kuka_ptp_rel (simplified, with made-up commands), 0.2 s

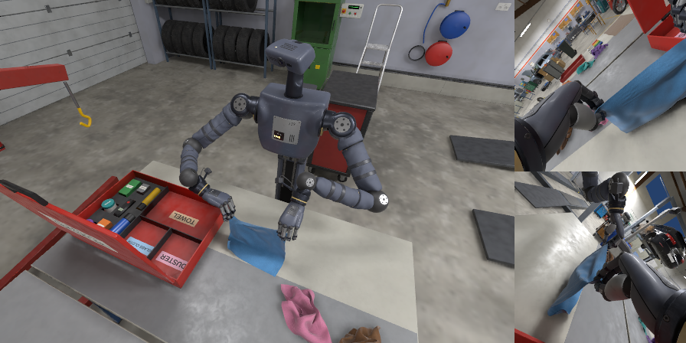R joints 36 44 -37 103 101 -66 -65, 487 -109 184, 16 37 -91, -10 93 36, 0, tips 14 45 122, 21 57 126, 4 54 124, -13 50 122, -28 53 109. L joints 38 41 -52 131 18 -87 55, 489 127 184, 19 0 -98, -97 14 -19, 0, tips 15 -44 122, 21 -55 125, 4 -55 124, -13 -52 122, -28 -53 109. Torso joints 768. Base. Camera 1011 228 982, -69 -28 -67, -38 92 1

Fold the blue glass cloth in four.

R: PTP_REL {A1 -2.59, A2 0.89, A3 0.06, A4 1.40, A5 -0.05, A6 1.17, A7 -0.38}
L: PTP_REL {A1 -2.14, A2 0.50, A3 -0.94, A4 1.12, A5 -1.66, A6 0.13, A7 0.96}
